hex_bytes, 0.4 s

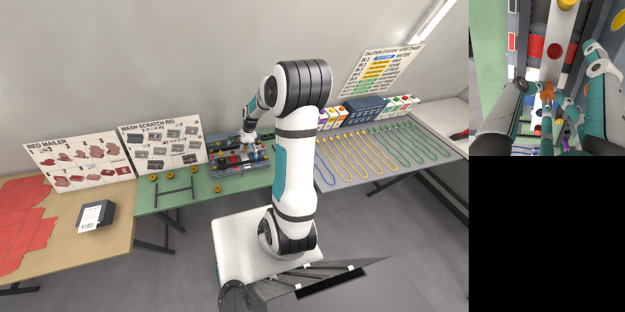R 59 713 570, -8 100 1, 49 3 87, 20, tips 0 -17 146, 89 -29 145, 11 15 146, -11 15 146, -89 -29 145. Base. Head -14 54. Camera 837, 0 81 58, 100 0 0

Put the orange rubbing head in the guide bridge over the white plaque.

7EE80586B800800800F84800800800800800800800800800800800800800800800800800800800800
